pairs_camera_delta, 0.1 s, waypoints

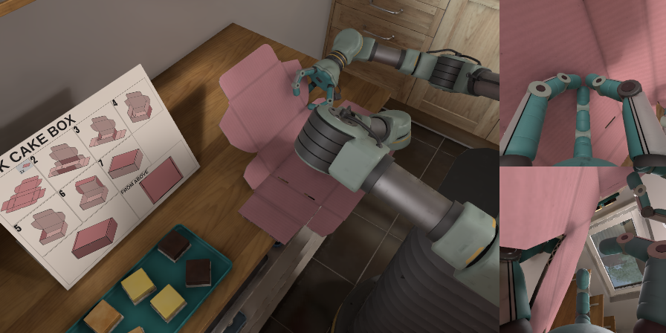R 137 -174 1086, -64 74 -22, 26 -7 -96, 44, tips 0 -30 133, 26 15 133, -26 15 133. L 177 -30 1055, -56 21 80, -65 -71 -27, 7, tips 0 13 146, 9 -6 146, -10 -5 146. Base. Camera 1686, 1 -62 -78

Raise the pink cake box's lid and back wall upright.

R: position x=+9 y=+2 z=-5 rotation rx=+4.9 ry=-10.0 rz=+1.0 grip=-1 thumb thumb_x=+0 thumb_y=+3 thumb_z=-1 index index_x=+0 index_y=-1 index_z=+0 middle middle_x=+0 middle_y=+0 middle_z=-1 | L: position x=-3 y=+5 z=+6 rotation rx=-0.2 ry=+0.6 rz=+0.0 grip=+25 index index_x=+15 index_y=-10 index_z=+7 middle middle_x=-16 middle_y=-12 middle_z=+6 | base forward=-1 left=+0 turn_left=+0.0
